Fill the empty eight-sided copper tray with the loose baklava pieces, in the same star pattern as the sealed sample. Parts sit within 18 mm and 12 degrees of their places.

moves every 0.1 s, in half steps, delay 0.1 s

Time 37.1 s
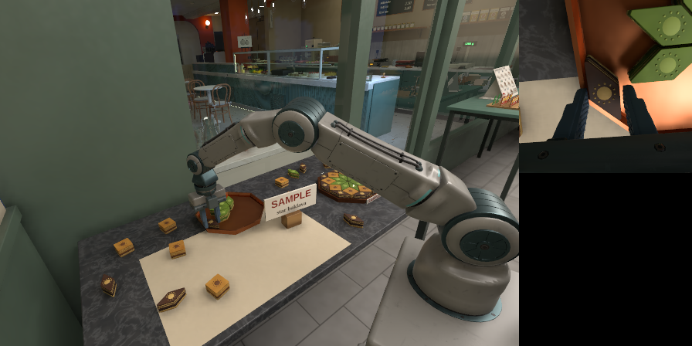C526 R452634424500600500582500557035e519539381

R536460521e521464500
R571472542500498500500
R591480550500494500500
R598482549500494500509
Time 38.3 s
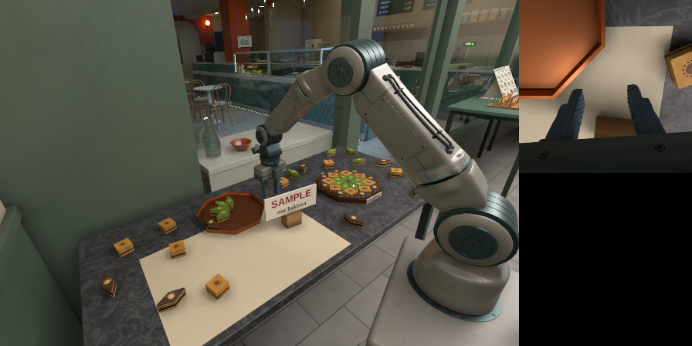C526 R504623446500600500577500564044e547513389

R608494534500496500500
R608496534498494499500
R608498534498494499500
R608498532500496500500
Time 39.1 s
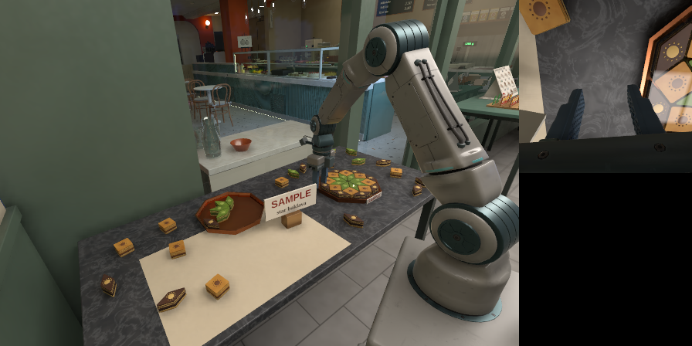C526 R553621461500600500572500570044e570505396

R609500530500496500500
R611500529500494500500
R611502529
R610502526501496498500
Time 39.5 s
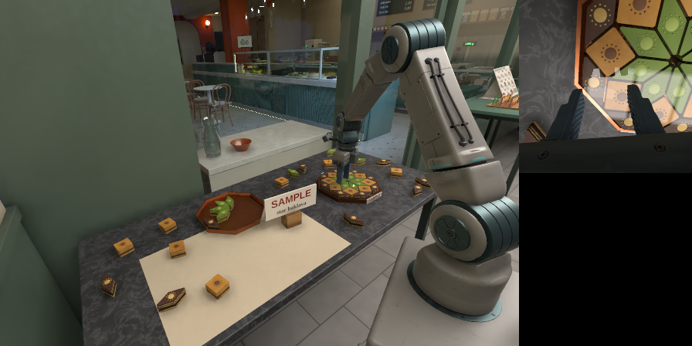C526 R577621467499600500569501573044e580505400

R610502526501494498500
R610502526500494500500
R611504525500496500500
R611504525500496500500
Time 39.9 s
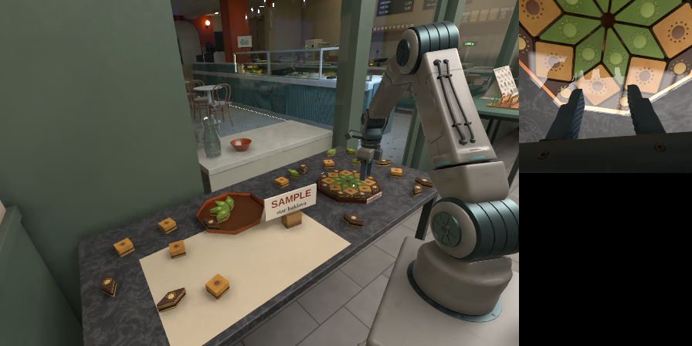C526 R601622473499600500566500575044e591507405

R610506522500496500500
R610506522501494498500
R611508520501494498500
R611508520500496500500
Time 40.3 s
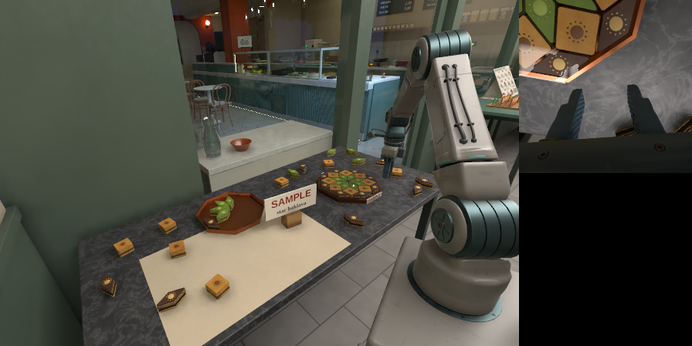C526 R624623477500600500563500578044e603511410

R612510518500496500500
R612512514500496500500e550534522
R608512509501496498500e551534520
R600514507501496498500
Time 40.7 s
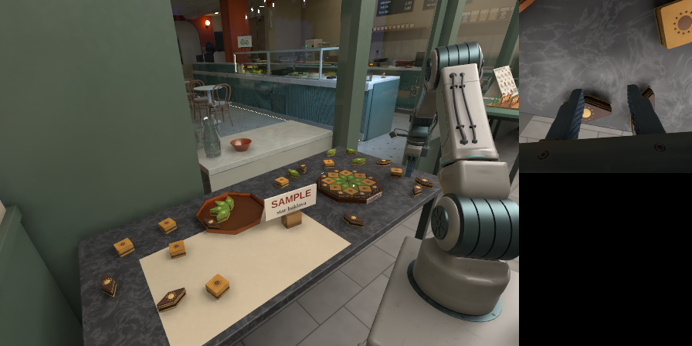C526 R648625481500600499561501580044e615518414

R580516502500496500500
R557514499500496500500
R529508497
hold
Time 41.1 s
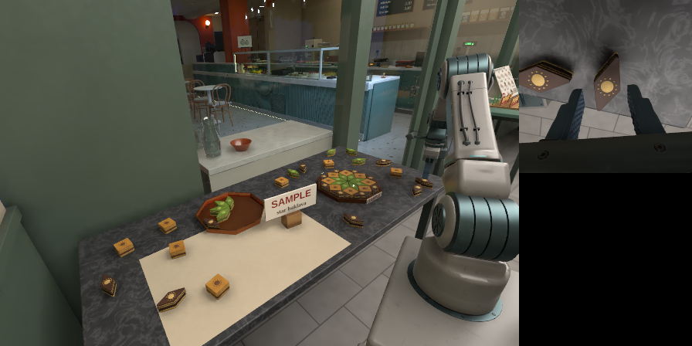C526 R663628481500600499558501581044e625524417

R500500500
hold
R500502500
R497518501500502500500
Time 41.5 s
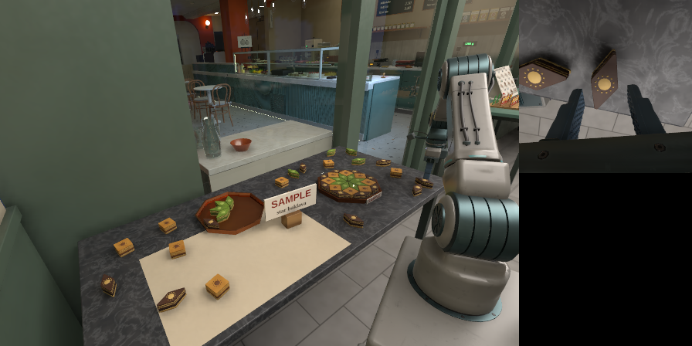C526 R664628481500600500558500581044e625525417

R494534503
R494534503500502500500
R497522501
R500510500
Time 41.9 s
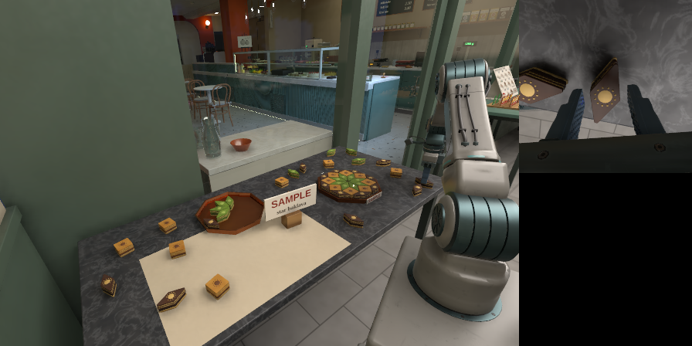C526 R663634482500600499559501581044e625527419

hold
hold
R500498500503500499483
hold
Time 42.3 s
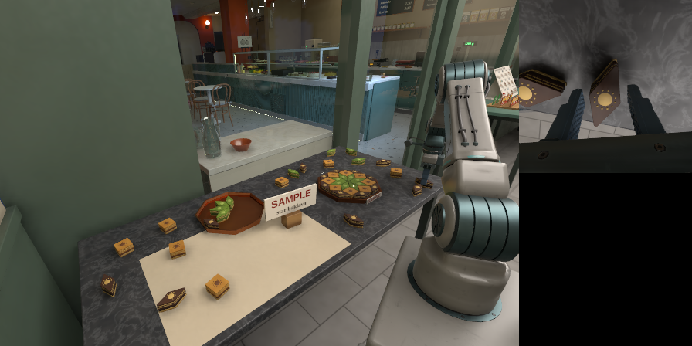C526 R663635482500600500559500581041e626528419

R500500500500500500500
R500500500
R500494500500500500496
R500468500500500500500
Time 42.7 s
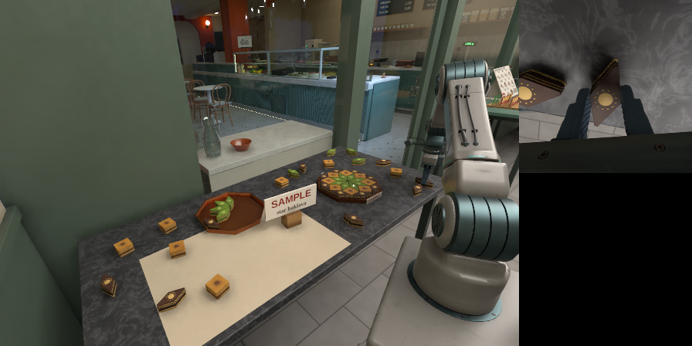C526 R663635482500600500559500581030e626528419

R493442496
R463440492500502500500
R430456488500504500500
R404472485498506499500
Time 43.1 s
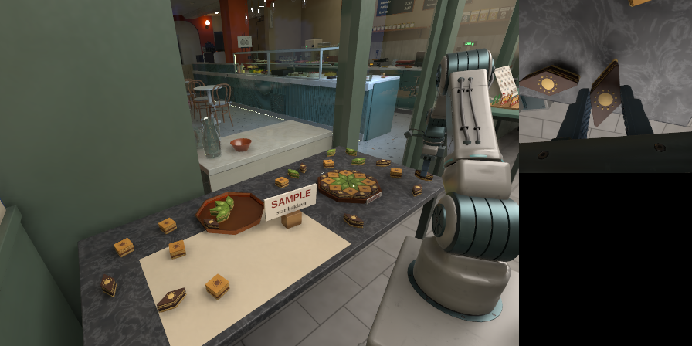C526 R658625481500600501560499580030e623522415

R396480483498506499500
R394486483499506502500
R392490482499506502500
R392492482500506500500
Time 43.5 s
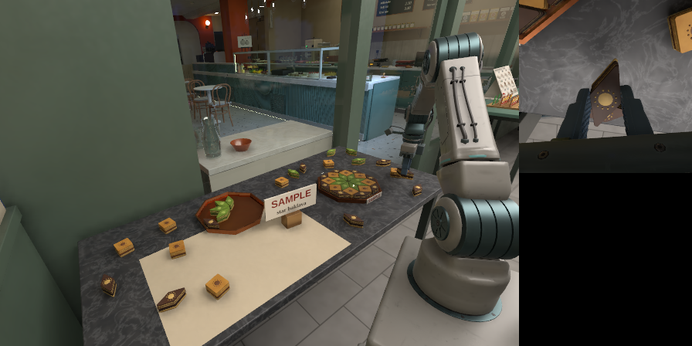C526 R636621477500600500564500577030e611513411

R392492482500506500500
R394492483
R394494483499504502500
R392496482500506500500
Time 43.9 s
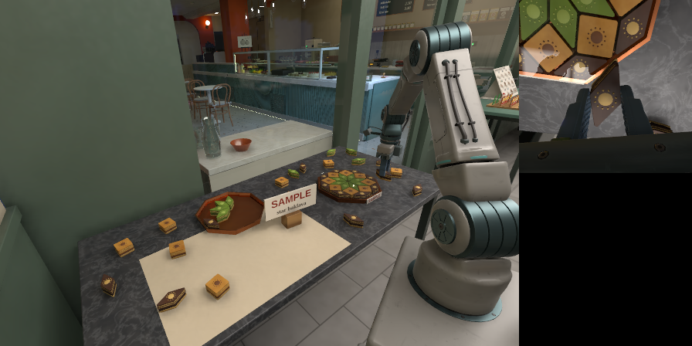C526 R613619474500600500567500575030e599508406

R393496480500506500500
R392496482500506500500
R394496483499506502500
R392498482499506502500
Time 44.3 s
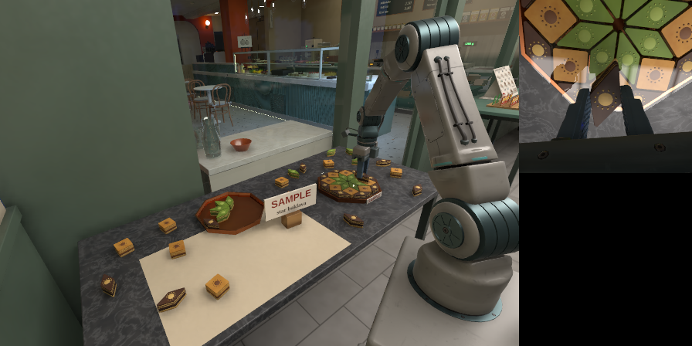C526 R590619470500600500570499571030e588505402

R392498482500506500500
R392498482500506500500
R394498483500506500500
R394500483499506502500
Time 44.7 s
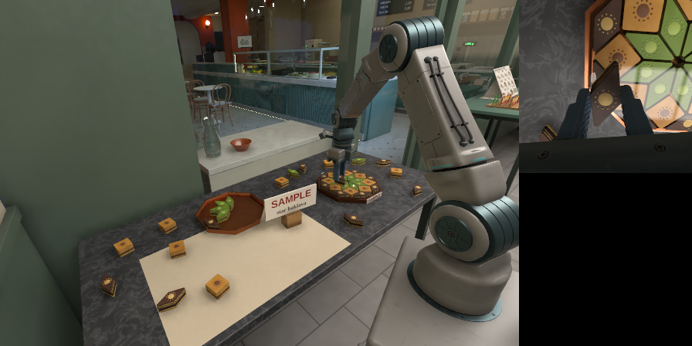C526 R567618466500600500573500568030e578504399

R392502482499506502500
R392502482500506500500
R392502482500504500500
R392502482500504500500
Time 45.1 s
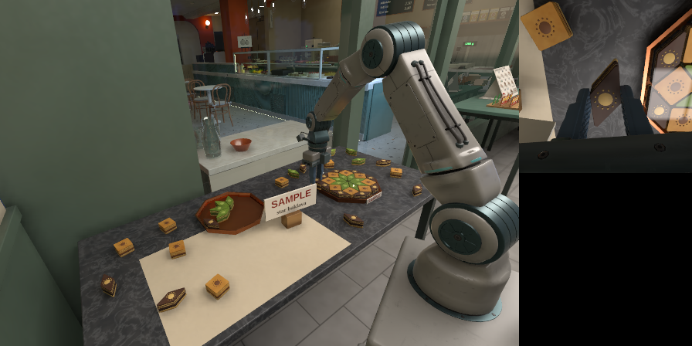C526 R544619462500600500576500565030e568506397

R395504481500506500500
R395504481502506501500
R392506482501506503500
R392506482499506502500
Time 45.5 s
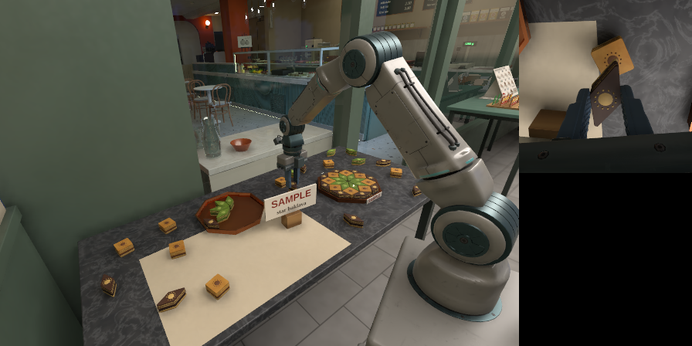C526 R522619458500600500579499562030e557510395

R394510483500506500500
R400512484500506500500
R409514484
R430518488501504503500
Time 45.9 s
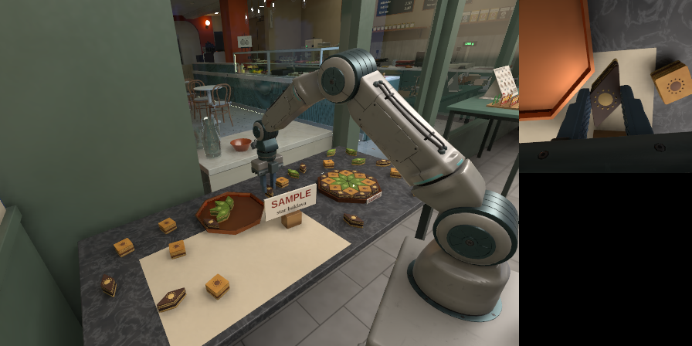C526 R499622455500600500582500558030e546517394

R450520492
R475514496500502500500
hold
hold
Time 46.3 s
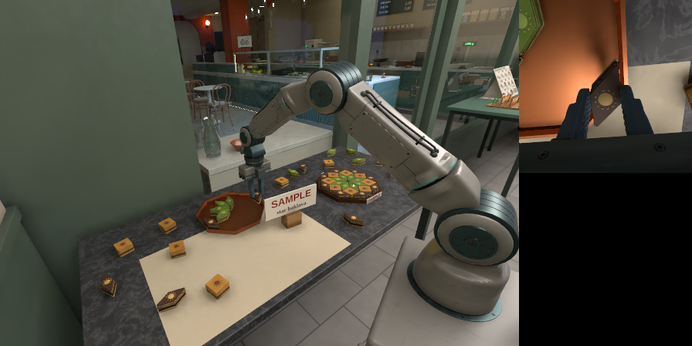C526 R490625453500600500583500556030e539523395

hold
hold
R500502500
R498506499
R498514499
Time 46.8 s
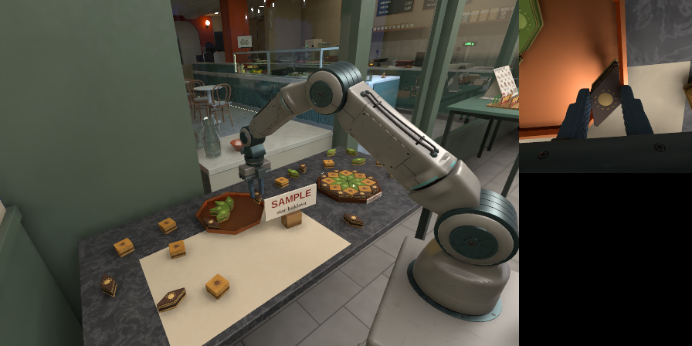C526 R490625453500600500583500556030e539523395

R500520500
R500528500
R500534500
R502530501
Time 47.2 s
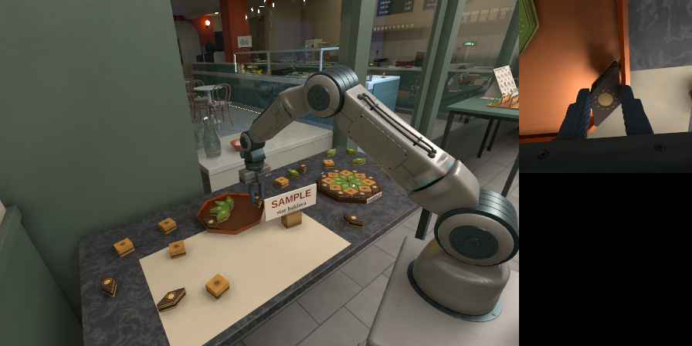C526 R490630453500600500582500557030e538525396

R506520501
R506510501
hold
hold
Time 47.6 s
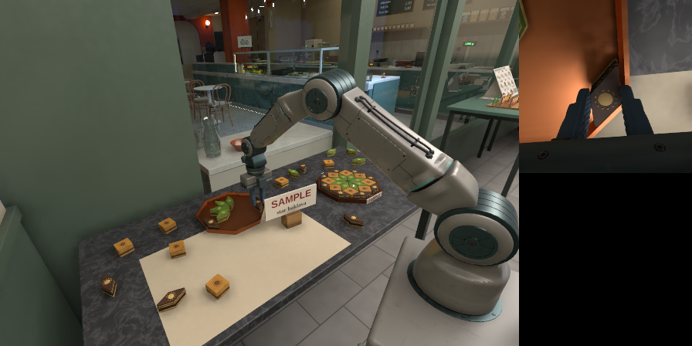C526 R491634453500600500582500557030e537527397

hold
R500500500500500500514
R500500500500500500505
hold
hold
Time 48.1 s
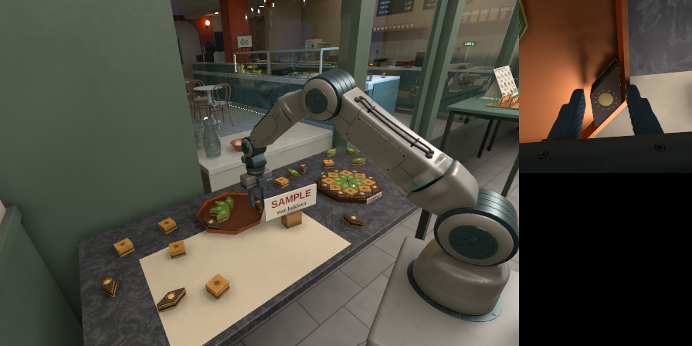C526 R491634453500600500582500557041e537527397

R500488500
R500468500
R521458502502504501500
R561462505500512500500e531458485
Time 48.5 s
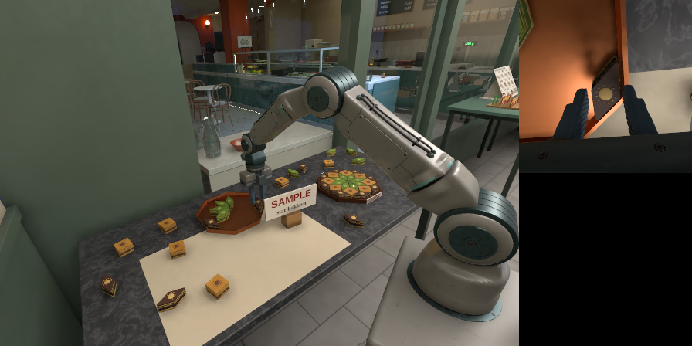C526 R491630453500600500583500556035e538526396

R595472509500516500500
R607478511500518500500
R610484510500520500509
R612486511498520499500
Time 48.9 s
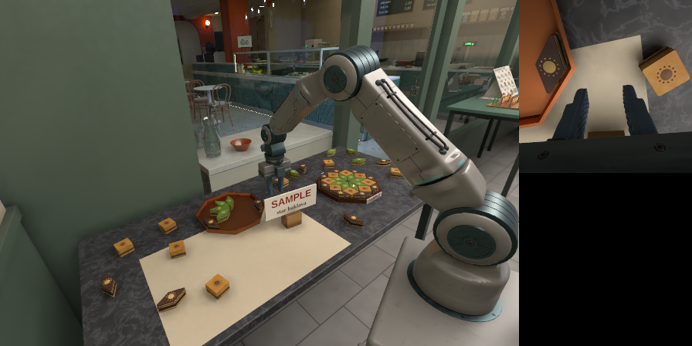C526 R511624455500600501589500546035e547516394

R612488511498518499500
R612492511500518500500
R613494510500518500500
R612494511501520498500
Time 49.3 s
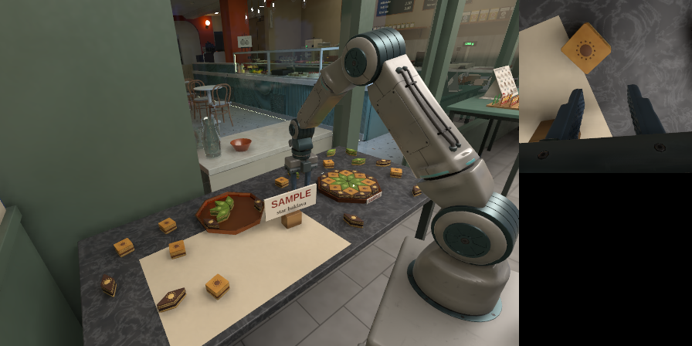C526 R535622457499600500594500533044e558509393

R612494511499520497500
R612496511498518499500
R614498510500518500500
R614498510500520500500
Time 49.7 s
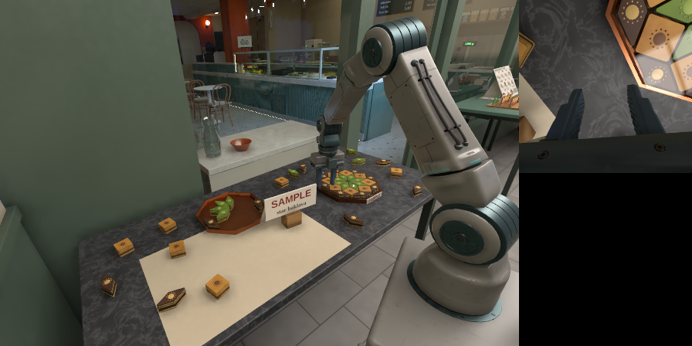C526 R556621459500600500598500521044e568505394

R612498511500520500500
R612500511500518500500
R612502511500518500500
R613502510501520498500
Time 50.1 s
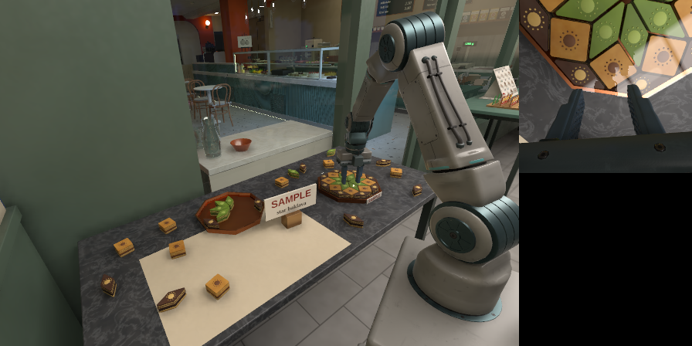C526 R583621462499600500600501505044e577503396

R613504510499520497500
R612504511498518499500
R612506511500518500500
R612506511500520500500
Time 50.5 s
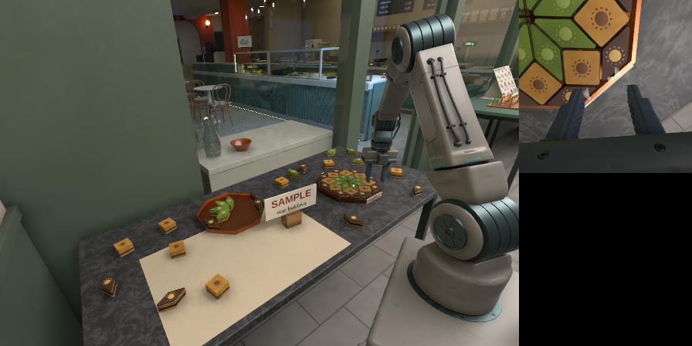C526 R607622464500600500600500491044e586504401

R612508511500520500500
R612512511500518500500
R610514510501518498500
R604516509501518498500
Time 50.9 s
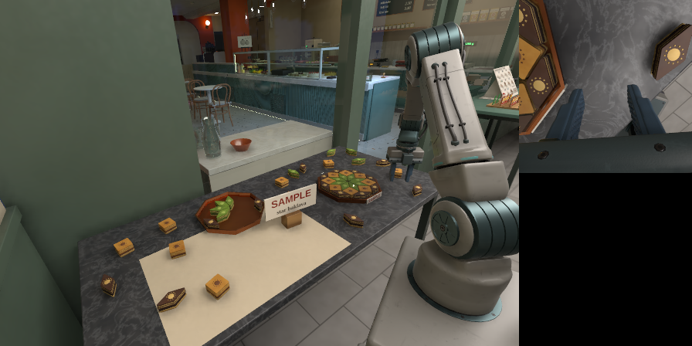C526 R631624466500600500597500477044e596508407

R588518508500516500500
R570518505500512500500
R543514504500508500500
R517506502
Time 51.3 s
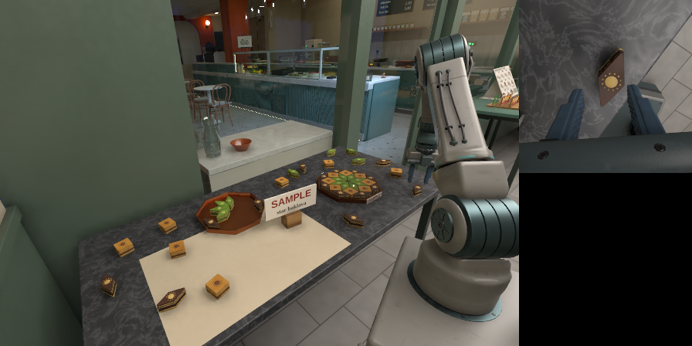C526 R648628468500600500594500467044e606514413

hold
hold
hold
hold
R498520499
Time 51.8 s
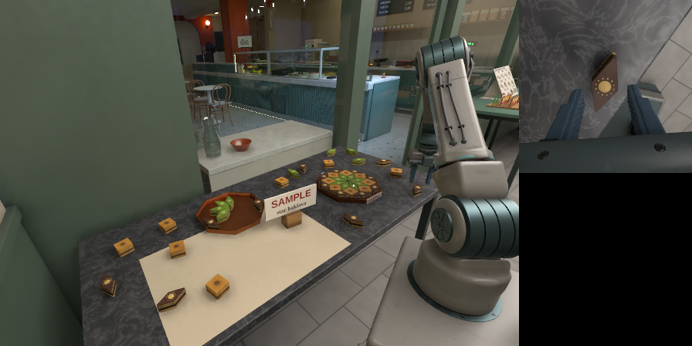C526 R649628468500600500594500466044e607515414

R498538499501502498500
R500536500
R499522502
R500510500502500501500
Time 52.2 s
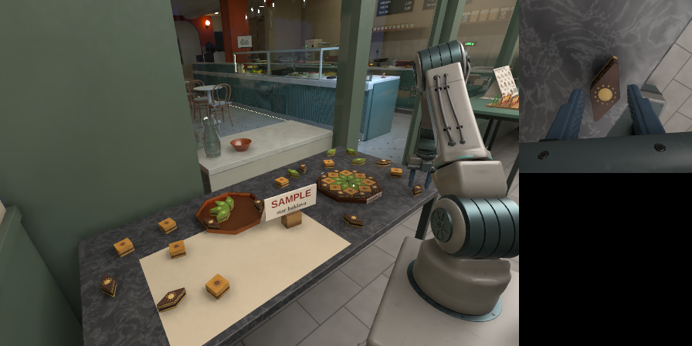C526 R649634468501600500594499465044e607518416

hold
hold
R500498500500500500483
hold
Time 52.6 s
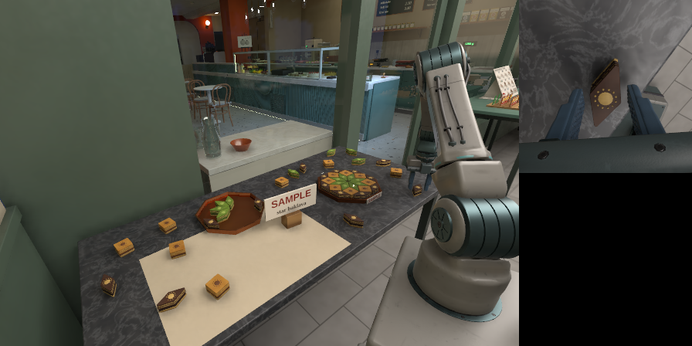C526 R649635468500600501594500465044e608518416

hold
hold
R501494498500500500496
R501468498
R493442501
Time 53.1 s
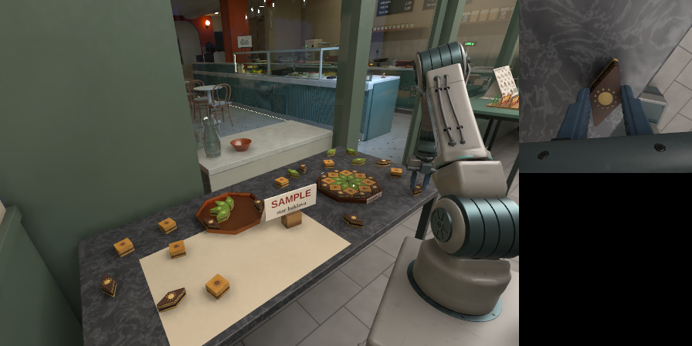C526 R649635468500600501594500465030e608518416

R459444505
R420462510498498499500
R399476508498496499500
R392482500500496500500
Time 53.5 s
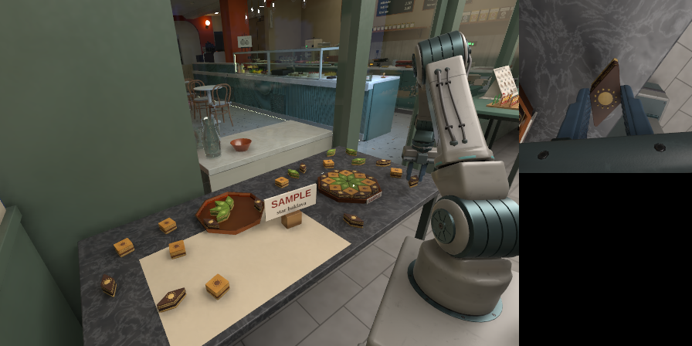C526 R641624469500600500594500466030e602512411

R393484493
R392486491500496500500
R390490490e444484473
R389490487499496502500e445486471
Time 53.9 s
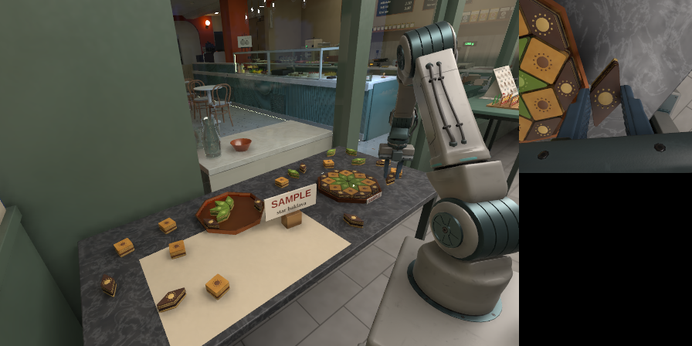C526 R618621468501600501595500468030e590507405

R389492484499496502500
R389492482
R390494481500496500500
R390496481
